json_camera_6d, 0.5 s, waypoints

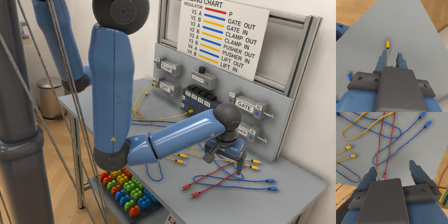R 181 167 926, 10 69 71, 86 30 -41, 94. L -325 -121 1451, -40 77 49, 18 -46 87, 29. Base. Camera 702, 8 -88 -48
{"right": {"position": [0.181, 0.167, 0.926], "rotation": [0.497, -0.655, 0.569, 0.862, 0.300, -0.408], "gripper": 0.094}, "left": {"position": [-0.325, -0.121, 1.451], "rotation": [-0.898, -0.438, -0.048, 0.177, -0.458, 0.871], "gripper": 0.029}, "base": [0.000, 0.000, 0.000]}

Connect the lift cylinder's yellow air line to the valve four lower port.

{"right": {"position": [0.181, 0.166, 0.926], "rotation": [0.497, -0.655, 0.569, 0.862, 0.300, -0.408], "gripper": 0.094}, "left": {"position": [-0.352, -0.094, 1.452], "rotation": [-0.910, -0.381, -0.165, 0.038, -0.472, 0.881], "gripper": 0.029}, "base": [0.000, 0.000, 0.000]}
